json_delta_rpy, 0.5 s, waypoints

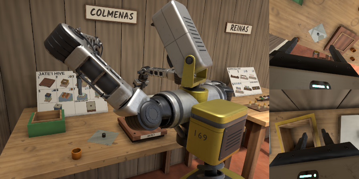R 721 -246 931, 47 0 -88, 0 -100 0, 50. L 397 244 1080, 0 0 -100, 0 -100 0, 110. Base. Camera -330 532 1292, 79 -56 -25, -57 -82 4

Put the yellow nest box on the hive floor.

{"right": {"position": {"x": -2.5, "y": -1.7, "z": -49.3}}, "base": {"forward": -0.1, "left": 0.0, "turn_left": 0.0}}
